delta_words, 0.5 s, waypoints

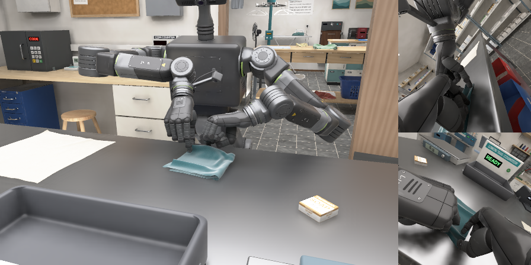R -26 319 803, 16 98 -11, -23 -7 -97, 5, tips 15 33 125, 16 61 126, 6 43 74, -10 40 66, -21 39 60. L 24 329 792, -44 87 -22, 90 43 -9, 0, tips 21 -44 80, 17 -51 125, 6 -44 75, -10 -40 66, -23 -39 60. Camera 340, 0 33 94, 100 1 0

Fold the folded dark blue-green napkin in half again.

R left 5 up 13 close 1t500499500i500500500m500500500r500500499l500500500 L right 3 up 11 away 8 tipaway 0t501500500i500500500m501500500r500500500l500499500
